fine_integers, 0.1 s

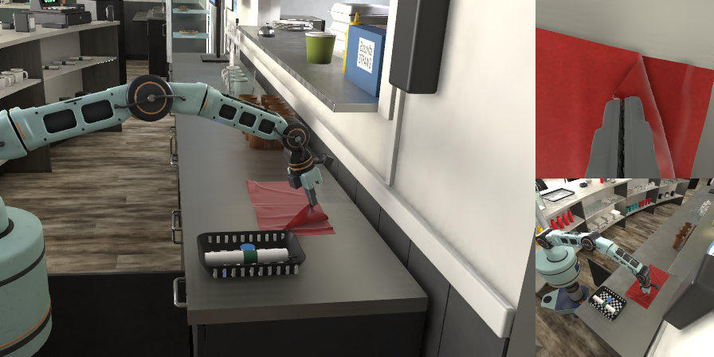R 734 -457 40, 30 -20 -93, -40 -92 7, 1. Camera -526 -1164 642, 77 53 -34, 58 -81 4
73432,-45661,4004,29048,-5834,5081,125

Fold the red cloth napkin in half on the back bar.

73336,-39419,5810,30382,-1189,2902,0
